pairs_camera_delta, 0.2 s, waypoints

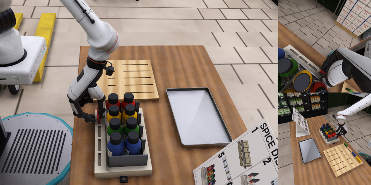R -154 84 1039, 30 76 58, -93 36 0, 12, tips 21 50 176, 30 84 177, 9 83 177, -14 57 94, -30 55 85. Base. Camera 1644, 6 -76 -65

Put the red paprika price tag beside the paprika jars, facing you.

position x=+0 y=-1 z=-1 rotation rx=+0.0 ry=+0.0 rz=+0.1 grip=-5 thumb thumb_x=-2 thumb_y=+6 thumb_z=-1 index index_x=+0 index_y=+0 index_z=-1 middle middle_x=+0 middle_y=+0 middle_z=+0 ring ring_x=+0 ring_y=+0 ring_z=-1 little little_x=+0 little_y=+0 little_z=+0 | base forward=+0 left=+0 turn_left=+0.0
